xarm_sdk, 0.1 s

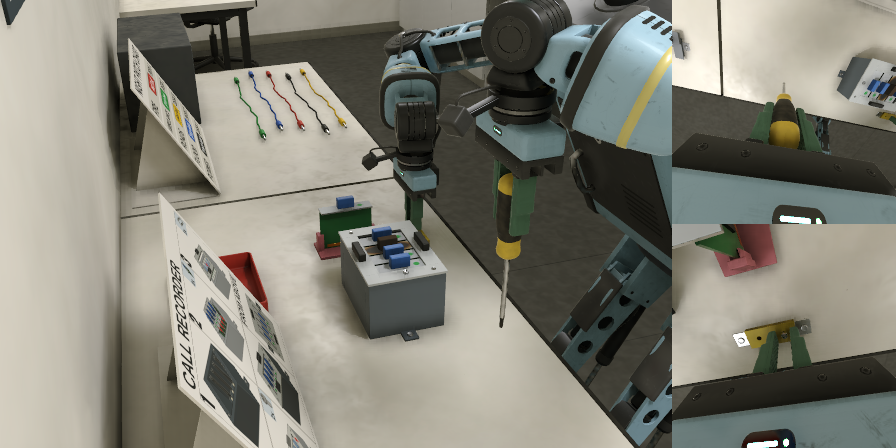R 358 -210 24, 0 0 -100, 1 -100 0, 18. L 436 313 312, -1 0 -100, 1 -100 0, 29. Base. Camera 794 965 702, -20 -85 -48, -97 25 -4
right.set_servo_cartesian([357.9, -210.4, 23.9, 180.0, 0.0, 0.4])
right.set_gripper_position(139)
left.set_servo_cartesian([435.5, 312.8, 312.2, 180.0, 0.3, 0.6])
left.set_gripper_position(222)
base.move(0.0, 0.0, 0.0)

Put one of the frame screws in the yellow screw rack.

right.set_servo_cartesian([357.8, -210.7, 45.1, 180.0, -0.1, 0.4])
left.set_servo_cartesian([435.4, 312.8, 312.5, 180.0, 0.3, 0.6])
left.set_gripper_position(0)
base.move(0.1, 0.0, 0.0)
